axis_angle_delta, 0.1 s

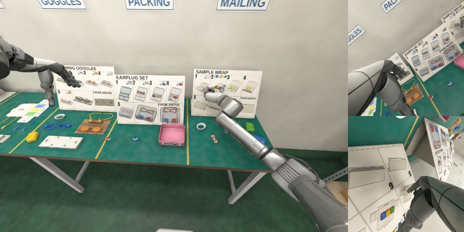R 865 -194 185, 97 -23 6, 24 92 -32, 73, tips 9 -10 133, 17 110 135, 7 47 80, -11 43 71. L 525 424 356, 0 0 -100, -100 0 0, 104, tips 9 10 133, 25 -112 135, 6 -113 135, -11 -113 131. Base. Head 3 43. Camera 138 6 627, 73 4 -68, 6 -100 0

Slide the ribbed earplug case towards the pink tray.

right position: 0.2 -0.5 -1.0; rotation: 0.84 0.43 -0.33 25.8; thumb: 0.0 0.0 0.0; index: 0.0 0.2 0.0; middle: 0.0 0.0 0.0; ring: 0.0 0.1 0.1
left position: 0.0 0.0 0.0
base: 0.0 0.0 0.0
